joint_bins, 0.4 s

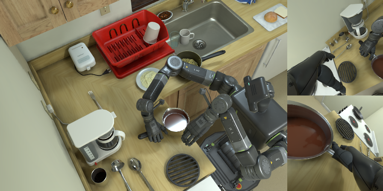R joints 120 50 -108 83 128 -73 -66, 535 -248 26, 8 -14 -99, -2 99 -14, 0, tips 64 95 80, 23 76 103, 5 79 109, -13 73 103, -31 65 89. L joints 131 5 -63 81 81 -115 73, 435 -41 305, 0 0 -100, -100 0 0, 96, tips 15 12 123, 21 -106 124, 4 -106 125, -13 -107 122, -28 -104 102. Torso joints 193. Camera 840 324 1485, -22 -48 -85, -86 50 -6

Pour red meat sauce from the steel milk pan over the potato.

129 129 129 126 128 125 127 0 127 130 128 128 128 128 128 128 128 128 128 128 128 128 128 128 128 128 128 128 128 128 255 128 128 128 128 128 128 128 128 128 128 128 128 128 128 128 128
